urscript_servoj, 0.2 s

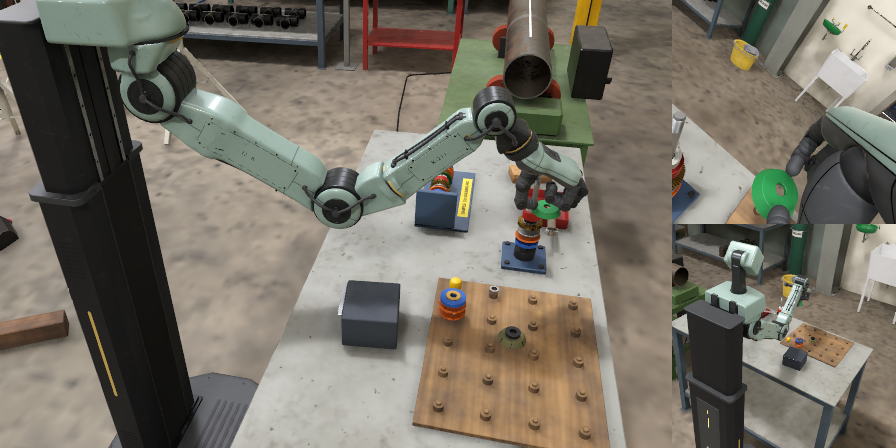R joints -5 51 81 4 -93 -1, 825 102 215, 4 5 -100, 99 15 5, 22, tips 22 28 129, 22 84 131, 8 53 76, -14 52 68. Torso joints 615. Base. Camera 674 -1000 894, -21 80 -56, 97 24 -2
servoj([-0.0853, 0.8953, 1.4163, 0.0767, -1.6177, -0.0157])
rq_move(207)
set_thumb([0.022, 0.028, 0.129])
set_index([0.022, 0.084, 0.131])
set_middle([0.008, 0.053, 0.076])
set_ring([-0.014, 0.052, 0.068])
set_torso([0.615])
set_base([0.000, 0.000, 0.0000])

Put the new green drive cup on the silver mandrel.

servoj([-0.1493, 0.9250, 1.4074, 0.0548, -1.6384, 0.0209])
rq_move(240)
set_thumb([0.023, 0.035, 0.127])
set_index([0.024, 0.077, 0.128])
set_base([0.000, 0.000, 0.0001])
